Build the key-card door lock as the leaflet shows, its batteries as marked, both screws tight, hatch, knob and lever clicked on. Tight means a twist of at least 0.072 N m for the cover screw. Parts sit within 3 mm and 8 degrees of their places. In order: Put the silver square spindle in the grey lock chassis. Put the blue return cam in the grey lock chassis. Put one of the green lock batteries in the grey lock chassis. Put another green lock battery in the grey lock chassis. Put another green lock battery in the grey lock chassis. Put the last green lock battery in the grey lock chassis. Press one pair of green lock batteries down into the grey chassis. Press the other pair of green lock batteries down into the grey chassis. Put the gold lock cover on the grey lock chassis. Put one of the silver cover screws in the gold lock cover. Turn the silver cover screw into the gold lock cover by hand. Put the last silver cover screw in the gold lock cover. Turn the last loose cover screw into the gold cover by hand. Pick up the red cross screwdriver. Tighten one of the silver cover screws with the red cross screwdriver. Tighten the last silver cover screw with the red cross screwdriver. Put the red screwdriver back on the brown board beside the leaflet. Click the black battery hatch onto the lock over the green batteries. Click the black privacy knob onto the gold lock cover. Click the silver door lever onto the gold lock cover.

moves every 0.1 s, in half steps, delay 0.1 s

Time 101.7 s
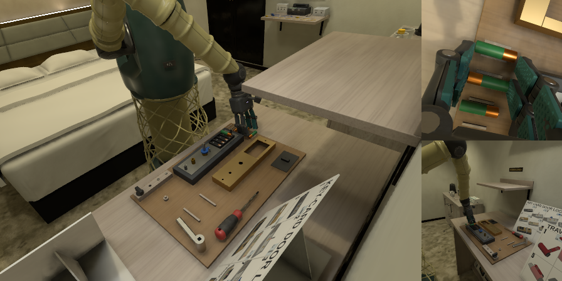C537 R525645455519597482432500426050e436503437

hold
R500500500
hold
hold
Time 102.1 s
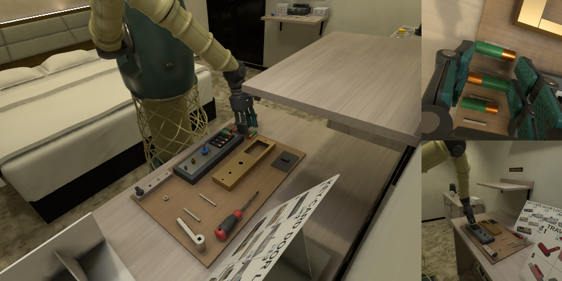C537 R525644456519597483432500426049e435503437

hold
hold
R498478499500504500500e487490500
R493454495500512500500e475474504
R479438486500530500500e469458514
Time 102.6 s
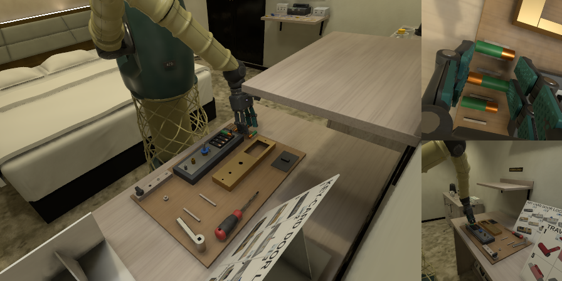C537 R525641455519597482431500428049e433500437

R468438478500552500500e469450521
R458452470499570502500e478452526
R451470465499580502500e488460528
R447486464499584502500e496470524
